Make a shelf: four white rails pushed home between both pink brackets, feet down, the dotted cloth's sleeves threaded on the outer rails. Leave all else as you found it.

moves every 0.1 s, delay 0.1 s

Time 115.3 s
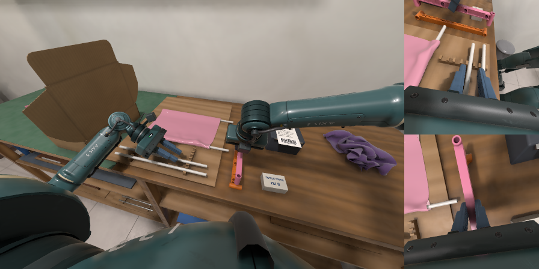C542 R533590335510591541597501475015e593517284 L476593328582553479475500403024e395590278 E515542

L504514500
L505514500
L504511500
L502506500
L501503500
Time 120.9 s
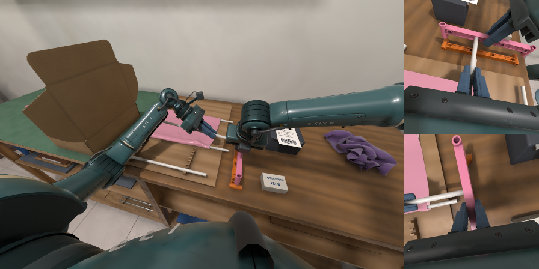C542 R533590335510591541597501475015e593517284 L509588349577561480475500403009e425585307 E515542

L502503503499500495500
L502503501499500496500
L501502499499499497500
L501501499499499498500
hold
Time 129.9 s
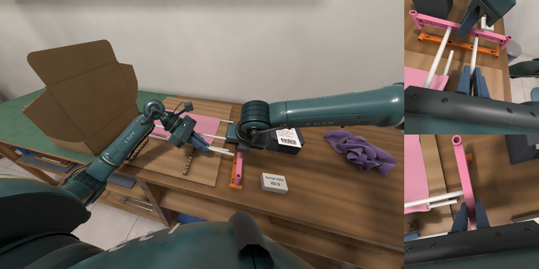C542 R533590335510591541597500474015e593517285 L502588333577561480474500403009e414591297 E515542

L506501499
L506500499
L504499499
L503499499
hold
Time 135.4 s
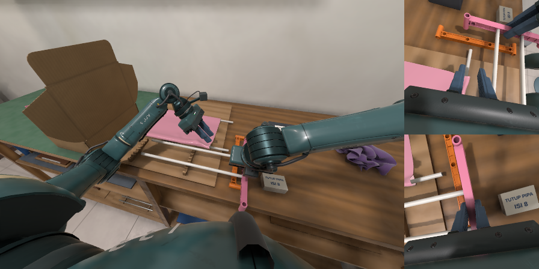C542 R533593315510590541597501474015e597516282 L506589346563576483474500403026e423581309 E515542

R499504488 L503512499e504507496
R500501495 L501505499
R500500499
L500500500
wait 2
L501505501
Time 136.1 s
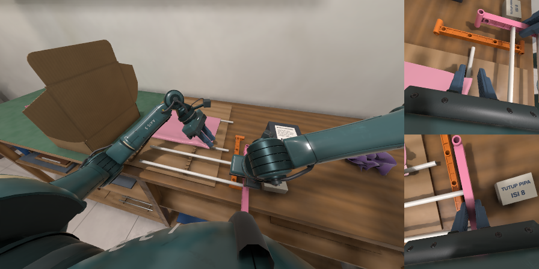C542 R533595310511591541597500474015e597517282 L507594346562577484475500403026e424584308 E515542

L502511501
L503515501
L504515500
L503512499
L502507500
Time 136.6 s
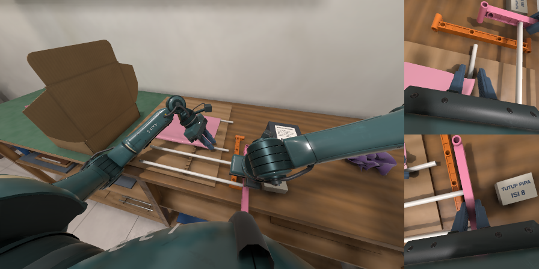C542 R533595310511591541597500474015e597517282 L508600347562577484475500403026e425586307 E515542

L501503500
hold
L500500500500500500474
hold
hold
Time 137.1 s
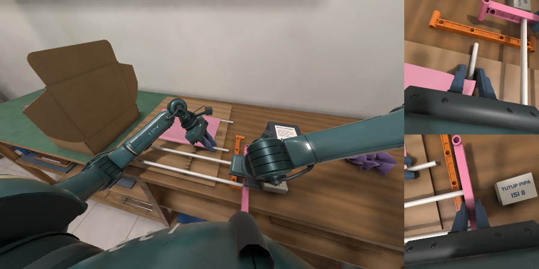C542 R533595310511591541597500474015e597517282 L509602346562577484475500403024e425586306 E515542

L500500500
hold
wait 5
L500496500
L500492500500500501500
L499485500501500502500
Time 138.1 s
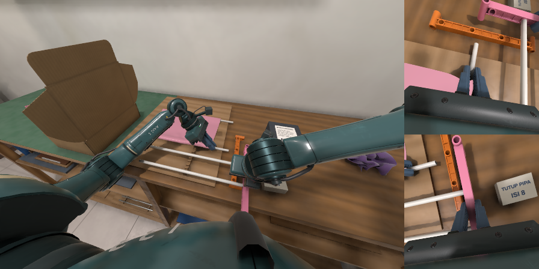C542 R533595310511591541597500474015e597517282 L509601346562577484475500403008e425586306 E515542

R500499500 L499480500501500503500
L499476500501500504500
R500499500 L499475500501501504500
R501499502 L499477497501501503500
R502499505 L498480493501500503500
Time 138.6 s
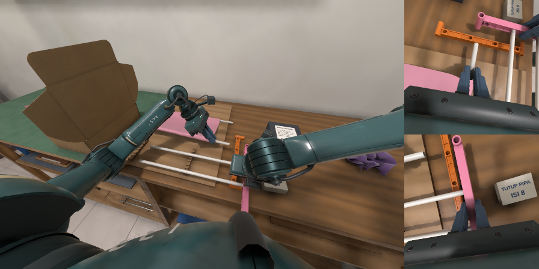C542 R533594310511591541597500474015e597517282 L509592347558580485475500403008e426580311 E515542

R503499511 L495487486
R504499516 L493493478500500501500e493505495
R505499520 L492497473
R506499523 L492499470
R507499524e501499499 L492500469
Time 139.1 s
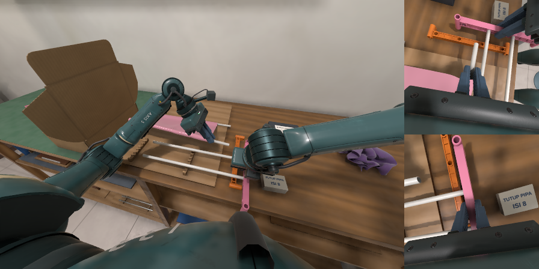C542 R535594317511591541597500474015e598517281 L506584337556582486475501403008e424580311 E515542

R506499524 L492501469
R506499523 L492501469
R505500522 L492501470
R502499519 L494502476
R497499515 L496505483
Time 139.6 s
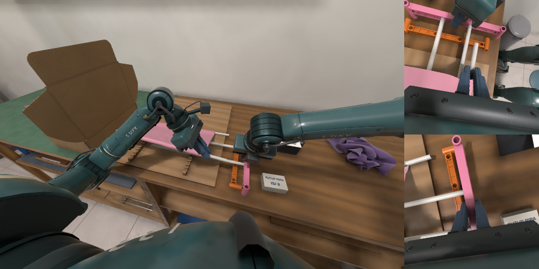C542 R538594329511591541597500474015e598518282 L502584322556582486475501403008e416583305 E515542

R492500509 L498508491
R489500505 L499509496
R487500504 L501510499e500507494
R487500504 L501510500
R488499503 L501509500
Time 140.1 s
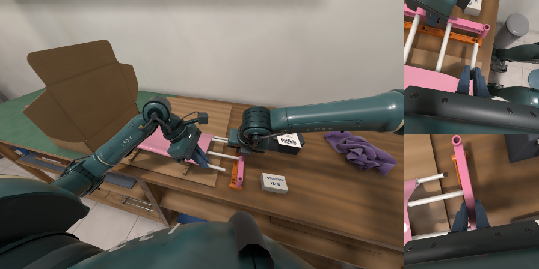C542 R534594335511591541597500474015e594519285 L501588316555582486474500403008e413586301 E515542

R489499503 L501509500
R491500502 L502506500
R494500502 L502504500
hold
hold
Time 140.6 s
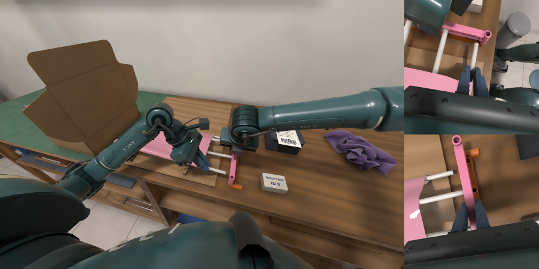C542 R529594336511591541597500474015e589519287 L502592315555582486474500403008e413588299 E515542

hold
hold
hold
L501498499
L503497499
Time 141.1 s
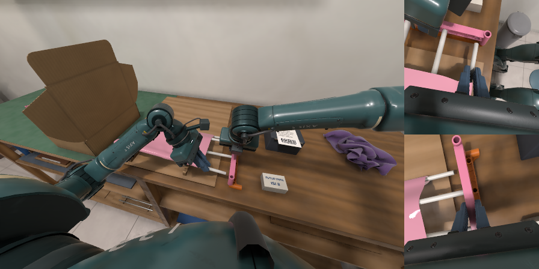C542 R529593336511591541597500474015e589520287 L502592315555582486474500403008e413588299 E515542

L505498499
L506500499
L505500499
L503499499
hold
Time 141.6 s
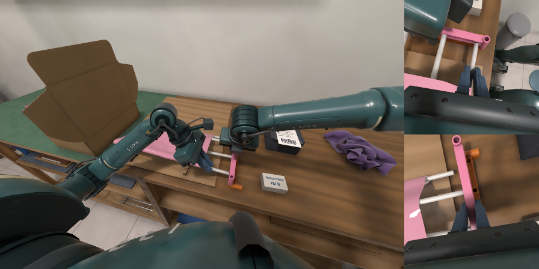C542 R529593336511591541597500474015e589519287 L504592315555582486474500403008e416588300 E515542

L500498500
L500498500
hold
L500500499499500498500
L500501498499500496500
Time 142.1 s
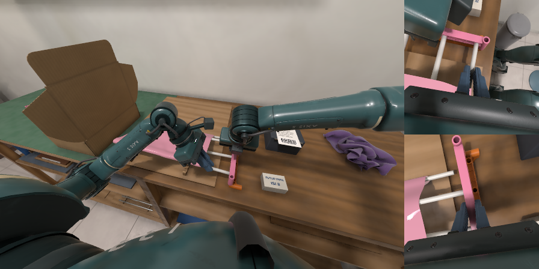C542 R529593336511591541597500474015e589519287 L505591315555582486474500403008e416588301 E515542

L501501500499500496500
R500500500 L502502502499500496500
L503502501499500496500
L502502499499500497500
hold
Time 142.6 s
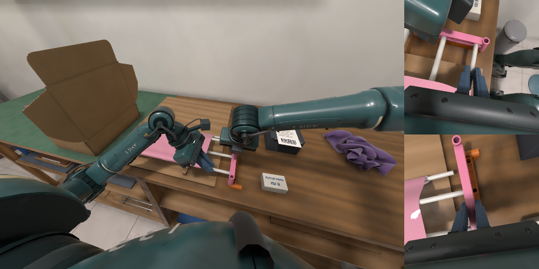C542 R529593336511591541597500474015e589519287 L505592315561577484474500403008e414590298 E515542

L500500500500500499500
hold
hold
L503499499
L507499498
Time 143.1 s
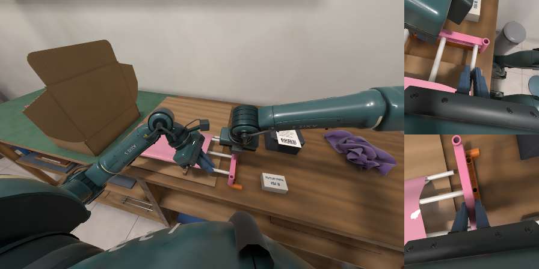C542 R529593336511591541597500474015e589519287 L506593315562577484474500403008e414590297 E515542

L510499497
L512499496
L513499496
L512499497
L509499498
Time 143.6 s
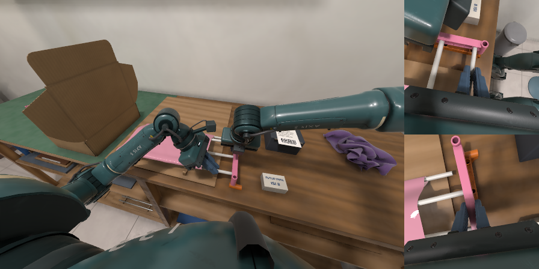C542 R530594336511591541597499476015e590519287 L509593313561577484475500403008e417591298 E515542

hold
hold
hold
L501499500
L497499501
L494499503
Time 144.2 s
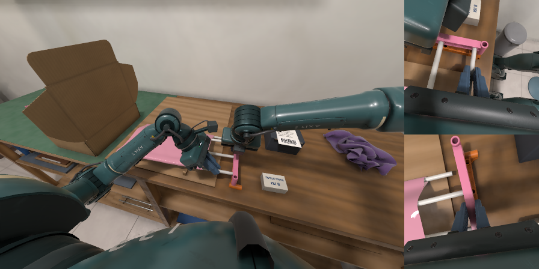C542 R530594337511591541597499476015e590519287 L510593313561578484475500403008e418591299 E515542

L493499503
L495499502
hold
hold
L499500501
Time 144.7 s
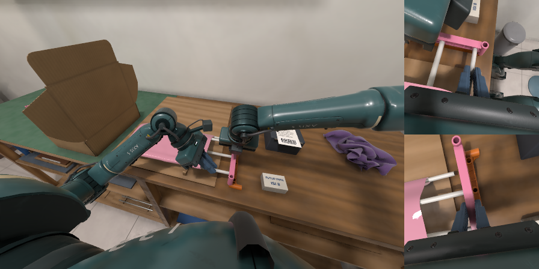C542 R529593336511591541596500474015e589519288 L507592314562577483474500404008e415590298 E515542

Le493493503
Le485483508
L499500500e482477511
Le483476510
hold
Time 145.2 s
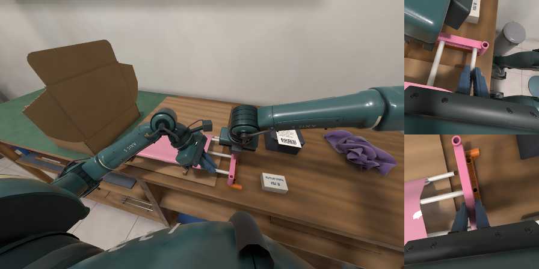C542 R529593336511591541596500474015e589519288 L507593314562577484474500403008e410584301 E515542

Le495492503
hold
hold
L499500500500500500516
hold
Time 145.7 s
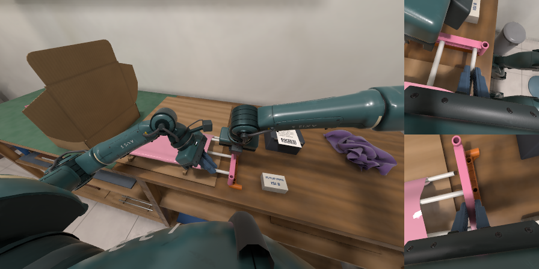C542 R529593336511591541597500474015e589519288 L507592314562576484474500403008e408580302 E515542

hold
L500500500
hold
L500499500
L499498500
L498492500
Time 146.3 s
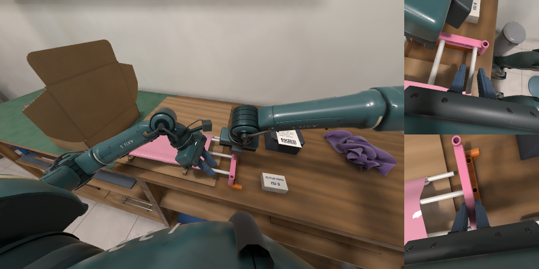C542 R529593336511591541597500474015e589519287 L507592314562577484474500403024e407580302 E515542

L496485501
L493479505
L491476510
L491482520500500501500
R500500500 L492491531
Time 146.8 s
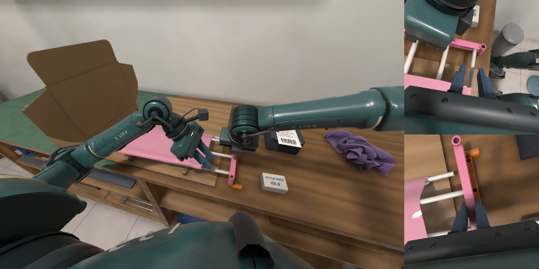C542 R529593336511591541597500474015e589519287 L505585316562576484474501403024e407576305 E515542

L498498540500500502500
R501501500 L506501546501500503500
L512502548501500503500
L515502548501500504500
R500500499 L517505547502500504500
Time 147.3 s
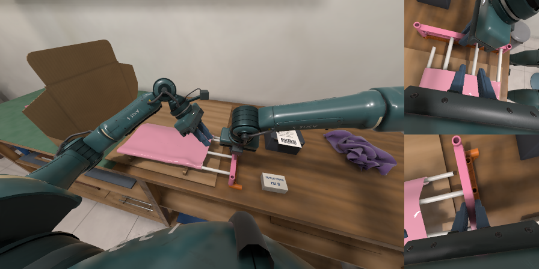C542 R529594336511591541597500474015e589520287 L504581338559579484474500403024e415571312 E515542

L519509545502500503500
R501501500 L518517537
Re501497499 L515525526501499501500
L510525514
L507519505
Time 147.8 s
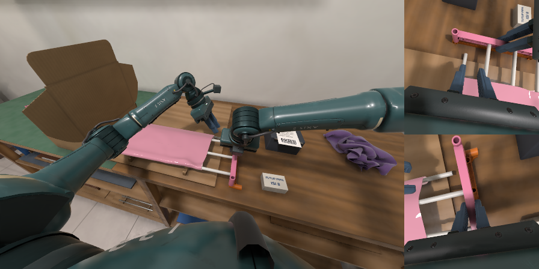C542 R529594336511591541597500474015e589519287 L512587358556582484473499404024e431567319 E515542

L503511501
hold
L500501499
hold
hold
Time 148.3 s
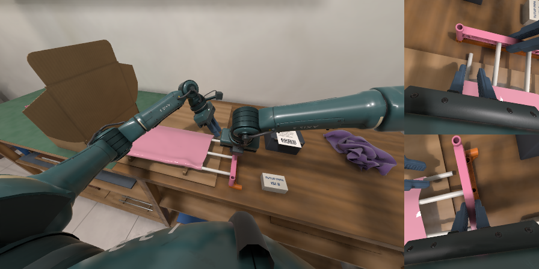C542 R529594336511591541597500474015e589519287 L515594361555582485474500403024e432569319 E515542

L501505501
L502511502500499500500
L503515502
L504516502500499500500
L503514501
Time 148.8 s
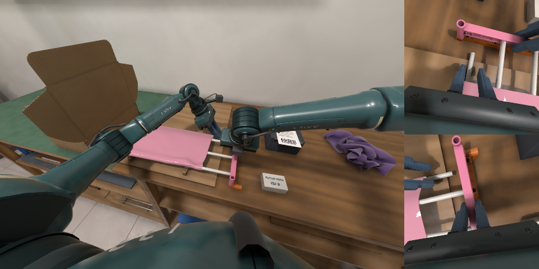C542 R529594336511591541597500474015e589519287 L515598361556582486475500403024e433571318 E515542

L502509500
L501504500
hold
hold
L500502500500500500476
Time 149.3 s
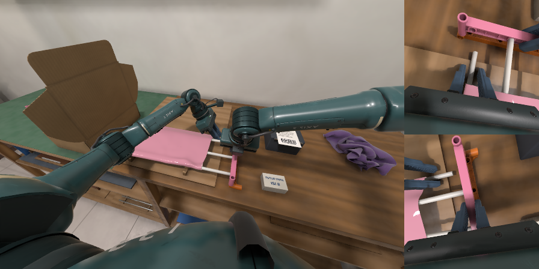C542 R529594336511591541597500474015e589519287 L516602362556582486476500403024e434572318 E515542

hold
R500500500 L500502500
hold
hold
hold
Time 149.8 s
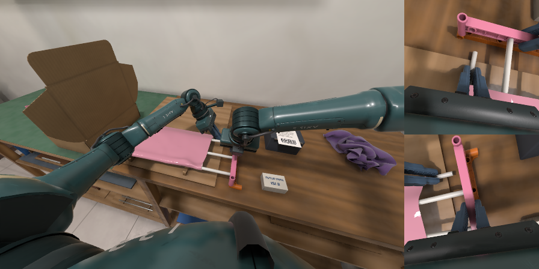C542 R529594336511591541597500474015e589519287 L516602361556582486476500403009e433572318 E515542

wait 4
L500499501
L501495501
L502488502500500501500
L502483503501500502500
L504484505501501504500
L506486505501501505500
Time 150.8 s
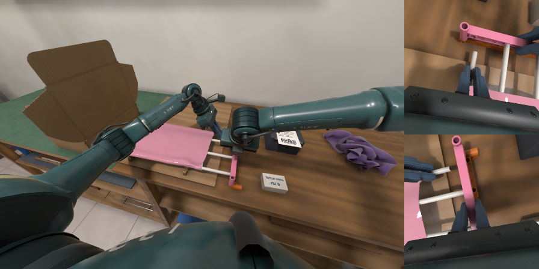C542 R529594336511591541597500474015e589519287 L517597363554583487476500403008e435570319 E515542

L507490505502501505500
L505494504
L503497503501500501500
L502500501
hold
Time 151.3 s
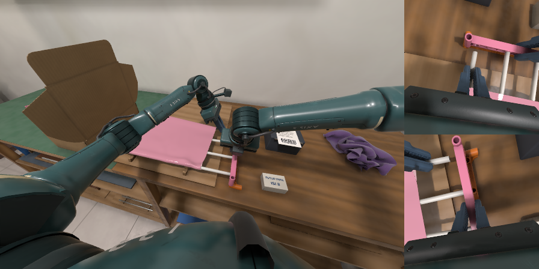C542 R529594336511591541597500474015e589519287 L520593365549586488475501403008e440564322 E515542

hold
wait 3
L502499499
L505499499
L507499498
L506500498
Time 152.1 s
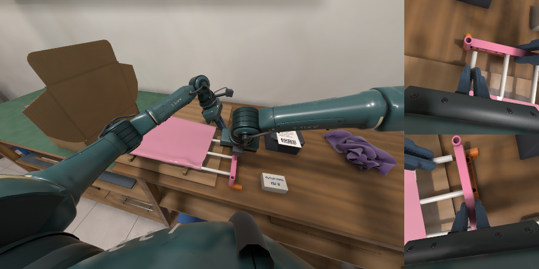C542 R529594336511591541597500474015e589519287 L521593364549586488475501403008e441564322 E515542

L504500499
L503499500
hold
L501499499
L500498499
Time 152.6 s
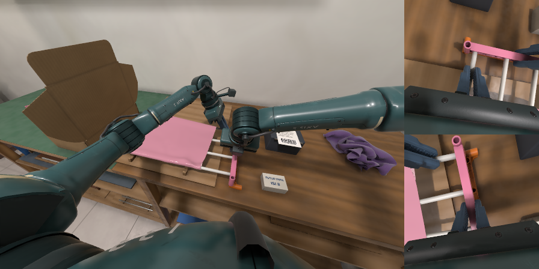C542 R529594336511591541597500474015e589519287 L523593364549586488475501403008e442564322 E515542

Le503502500
L500499499499500499500
L501501498499500497500
L501501500499500496500
L502501502499501496500
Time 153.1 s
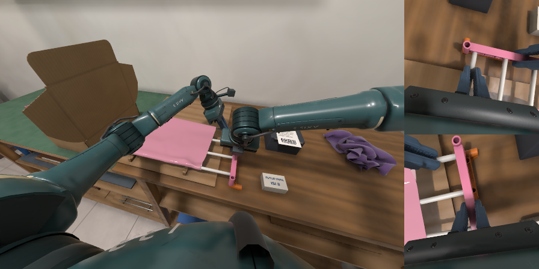C542 R530594336511591541597500474015e589519287 L523593363551585487475501403008e442565322 E515542

L503501502499500496500
L502501499499500496500
hold
hold
L500500500
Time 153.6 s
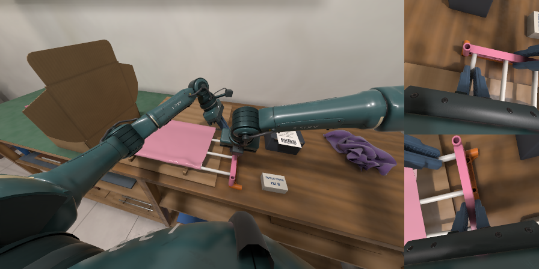C542 R529594336511590541597500474015e589519287 L524593364556582486474501403008e442567321 E515542

hold
L501500500
L504500499
L507500498
L510500497
L512499496
L513498495
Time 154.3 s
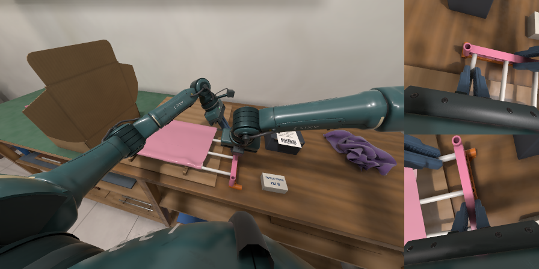C542 R530594336512591541596500472015e589519287 L526594363555582485474501404009e443567321 E515542

L513498494
L510499495
hold
hold
L501499498
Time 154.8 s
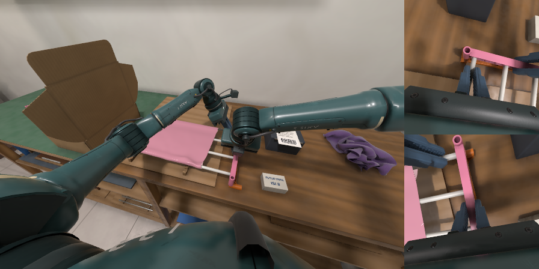C542 R531594336513591540596499471015e589519287 L528594363555582486474501403008e445566321 E515542

L497499499
L494499500
L493499501
hold
hold
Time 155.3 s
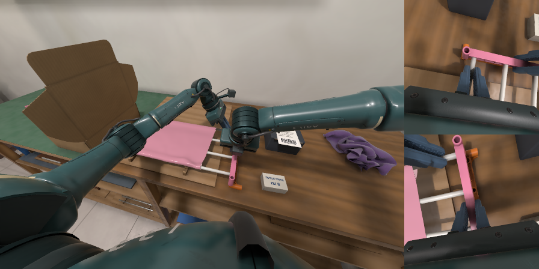C542 R529594336511591541597500474015e589519287 L526593363556582486474501403009e443567321 E515542

L499500500
hold
L499500500500500500515
hold
hold
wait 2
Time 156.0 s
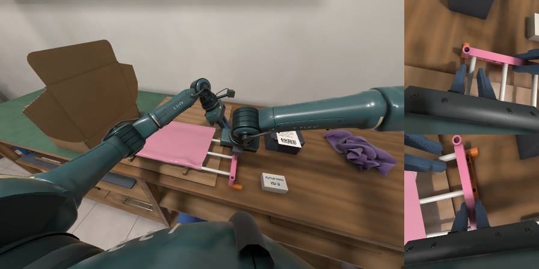C542 R529594336511591541597500474015e589519287 L526593363556582486475501403023e443567321 E515542

L500498500
L499495500
L497488501
L495480500
L491476495
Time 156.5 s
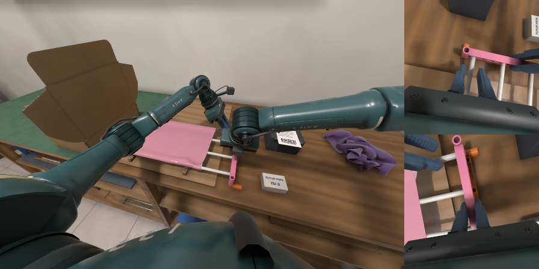C542 R529594336511591541597500474015e589519287 L525590363556582486475501403023e442566321 E515542

L487477487
L481485476
L477493464
L474499458499500500500e464517486
L472501457499499500500
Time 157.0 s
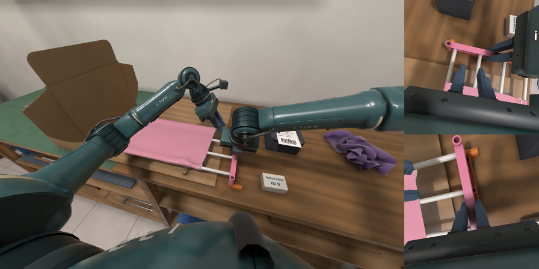C542 R529594336511591541597500474015e589519287 L516581351556582487475501403023e431566320 E515542

R501499499 L467502461499494500500
R503499498 L461502467499489500500
R507499496 L456501476499483501500
R512498494 L452500484498479501512
R517497492 L449499489498476500500
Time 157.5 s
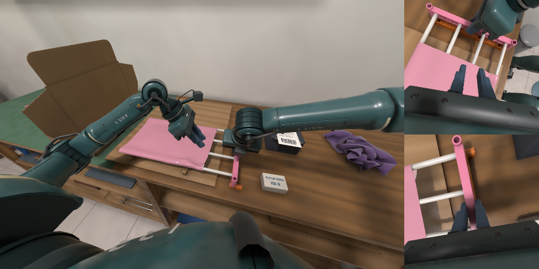C542 R532594335511591541597500474015e591519286 L495581333557582498495501400023e407571308 E515542

R520497490 L449498492499474500500
R521498489 L449495498499471501500
R521498489 L449492504498469501500
R521497489 L451491508498469501500
R520497489e517495484 L453490510499469501500
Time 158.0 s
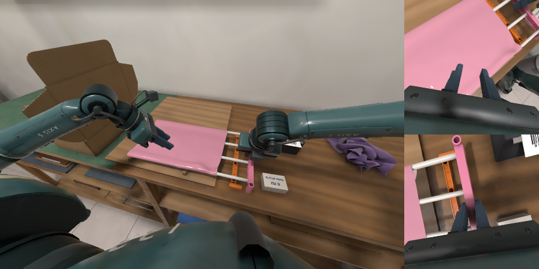C542 R543593329511591541597500475015e601518279 L467578332550582526548499412035e378556285 E515542

R520498490 L452489510499469501500e483418457
R521497489 L449489510499467502500e493421457
R519496488500500502500 L448488510499467501500
R516496488501500504500 L451490509499469501500
R511495487501500506500 L461491508499476501500
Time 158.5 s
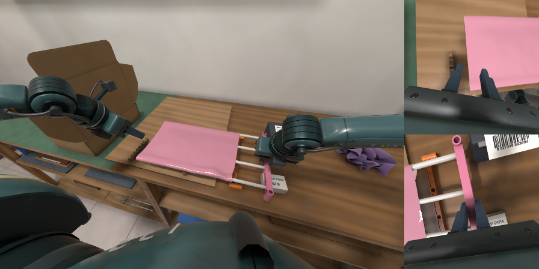C542 R554591323509591541597502475015e611517270 L440572337526583549589499455035e370517262 E515542

R506494486502501509500 L474494505499484501500
R502492487503501511500 L486497502500491501500
R500492488503501513500
R498492490504502515500 L500500500
R495491493505502517500
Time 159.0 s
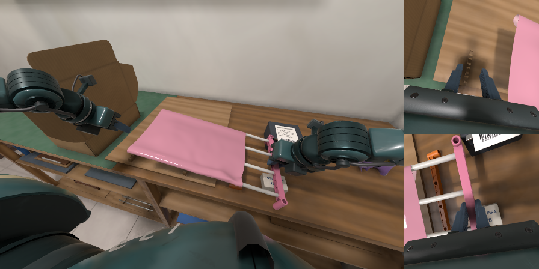C542 R556588316492589545595521476015e622520256 L430569338514584553597500475035e372510256 E515542

R493490495505500518500
R493489495505500519500
R493489496505500520500e510512470
R492489496505500519500e508510473
R492489496505500519500
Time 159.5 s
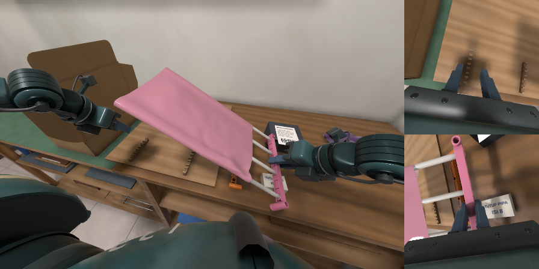C542 R552583314466578553583551478015e630527239 L430569339514584553597500474035e372510256 E515542

R493489495505500519500
R494489495505500518500
R494489495504500517500
R495491497503500514500
R497494498502500509500
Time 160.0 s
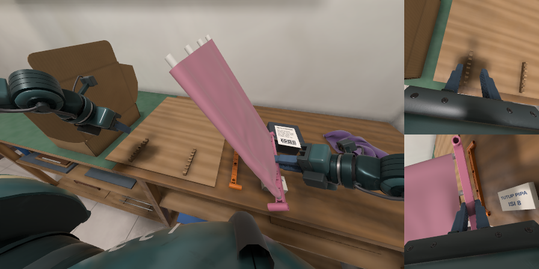C542 R548577311441555559559579484015e632534226 L430570339514584553597500474035e372510256 E515542

R498497499501500505500
hold
R500500500
hold
hold
